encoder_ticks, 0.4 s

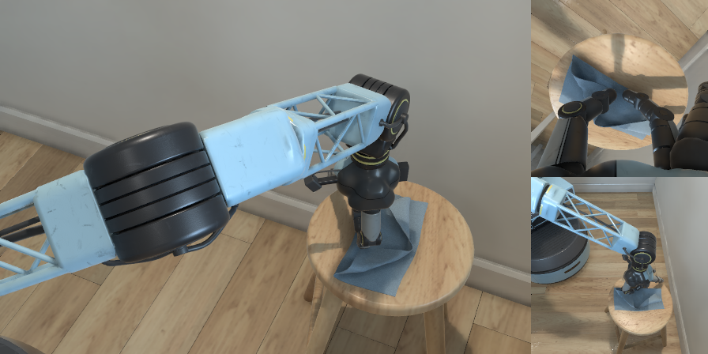R joints 25 60 51 82 -51 63 -39, 835 50 474, -1 -3 -100, 24 97 -3, 9, tips 0 -17 176, 30 125 156, 0 15 178, -30 125 157. Torso joints 80. Camera 421 -649 1480, 22 64 -73, 94 -35 -3
2335,2733,2629,2984,1463,2765,1600,9,0,-17,176,30,125,156,0,15,178,-30,125,157,80

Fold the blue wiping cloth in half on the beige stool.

2347,2733,2630,2991,1458,2762,1571,57,0,-45,175,30,125,156,0,40,178,-30,124,157,80
